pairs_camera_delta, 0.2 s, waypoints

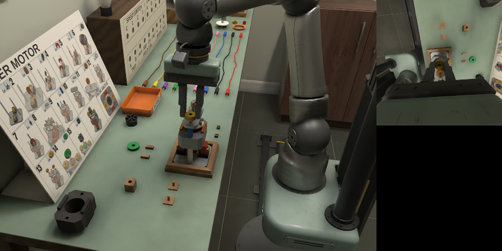R 5 -30 786, -3 88 48, -98 -13 17, 23. Camera 597, 0 -81 -58

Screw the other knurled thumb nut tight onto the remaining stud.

position x=+0 y=+4 z=+3 grip=-6
